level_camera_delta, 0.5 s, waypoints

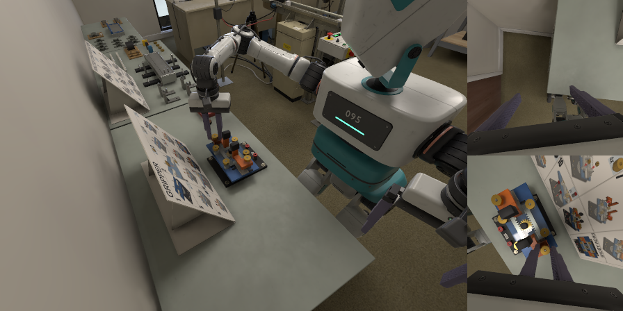R -97 541 610, 0 100 0, -100 0 9, 28. L 303 445 153, 0 100 0, -70 0 71, 128. Base. Camera 651, -4 73 68, 100 5 0

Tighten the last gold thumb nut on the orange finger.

R500500500500365500500 L500500500 B500500500
